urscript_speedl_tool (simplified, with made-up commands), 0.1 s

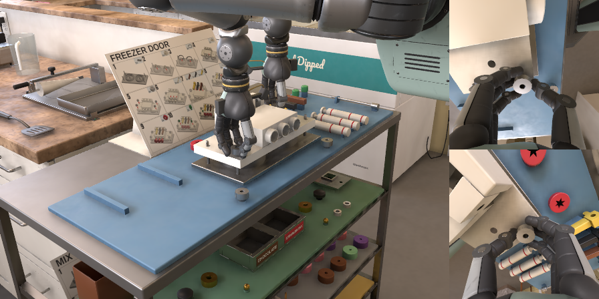R 129 474 1320, 0 100 0, -24 0 97, 23, tips 0 -18 144, 23 11 143, 0 22 147, -23 12 143. L 12 475 1039, 0 100 0, 58 0 -82, 23, tips 0 18 144, 23 -10 143, 0 -22 146, -23 -10 143. Base. Camera 566, -2 42 91, 100 4 0

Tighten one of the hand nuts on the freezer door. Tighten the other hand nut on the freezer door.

right: speedl(in_tool([-0.004, 0.013, 0.003, 0.01, 0.07, 2.21]), a=5)
right: rq_move(239)
right: set_thumb([0.000, 0.000, 0.000])
right: set_index([0.000, 0.000, 0.000])
right: set_middle([0.000, -0.012, -0.009])
right: set_ring([0.000, 0.000, 0.000])
left: speedl(in_tool([0.003, -0.004, -0.008, 0.00, 0.01, 2.19]), a=5)
left: rq_move(240)
left: set_thumb([0.000, 0.000, 0.000])
left: set_index([0.000, 0.000, 0.000])
left: set_middle([0.000, 0.015, -0.010])
left: set_ring([0.000, 0.000, 0.000])
set_base([0.000, 0.000, 0.00])
